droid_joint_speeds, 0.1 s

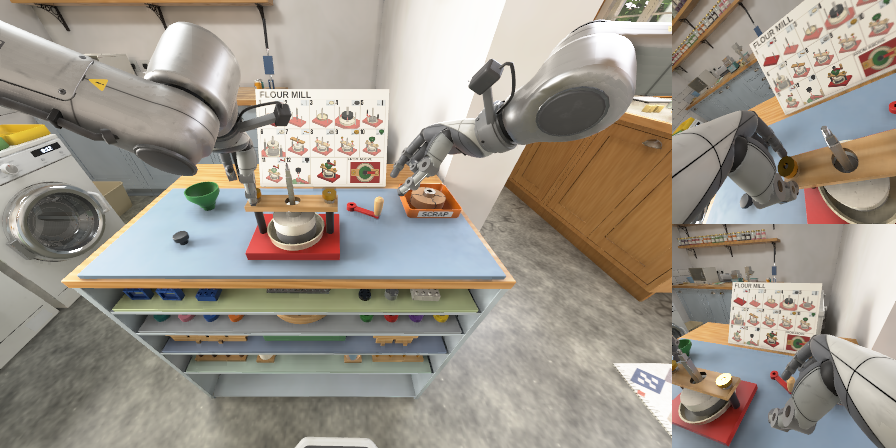R joints 116 85 -95 121 -83 42 -102, 519 -113 183, 0 58 -82, 100 -1 0, 28, tips 14 20 134, 17 81 135, 6 47 80, -11 44 71. L joints 138 69 -117 139 84 -71 113, 532 177 146, 0 -1 -100, -93 -36 0, 22, tips 14 -24 134, 17 -78 135, 7 -47 80, -11 -43 71. Torso joints 553. Camera 140 1 383, 77 1 -63, 2 -100 0

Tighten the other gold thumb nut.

[0.00, 0.00, 0.00, 0.00, 0.00, 0.00, 0.00, 0.73, 0.000, 0.000, 0.000, 0.000, 0.000, 0.000, 0.000, 0.000, 0.000, 0.000, 0.000, 0.000, 0.00, 0.00, 0.00, 0.00, 0.00, 0.00, 0.00, 0.79, 0.003, -0.018, 0.001, 0.000, 0.000, 0.000, 0.000, 0.000, 0.000, 0.000, 0.000, 0.000, 0.000]
